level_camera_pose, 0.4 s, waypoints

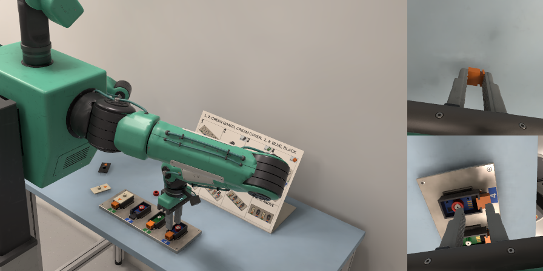R -12 1051 1274, 0 100 0, -61 0 -79, 29. L -250 1066 1810, 0 100 1, -76 0 65, 21. Base. Camera 1126, 4 49 87, 100 -8 0
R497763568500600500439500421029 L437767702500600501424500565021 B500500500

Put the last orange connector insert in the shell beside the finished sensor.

R514753588500600500429500430048 L443759676500600500451500587000
